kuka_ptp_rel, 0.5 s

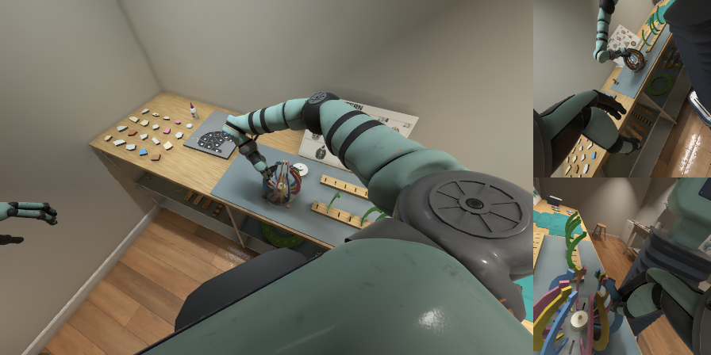R joints 76 30 -97 61 -114 130 10, 407 -204 175, -10 -39 -92, -99 12 5, 1, tips 13 32 105, 18 46 106, 3 47 105. L joints 18 85 -15 104 141 -83 -31, 383 366 334, 0 -2 -100, -34 94 -2, 46, tips 12 -10 104, 18 -69 106, 3 -69 106. Torso joints 448. Base. Head -25 55. Camera 59 -29 709, 52 -24 -82, -42 -91 0

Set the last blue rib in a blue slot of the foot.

R: PTP_REL {A1 -0.32, A2 0.03, A3 -0.32, A4 -0.70, A5 0.23, A6 0.05, A7 -0.76}
R: GRIP(0.0)
L: PTP_REL {A1 0.03, A2 0.00, A3 -0.01, A4 0.05, A5 -0.03, A6 0.02, A7 0.05}
L: GRIP(46.3)
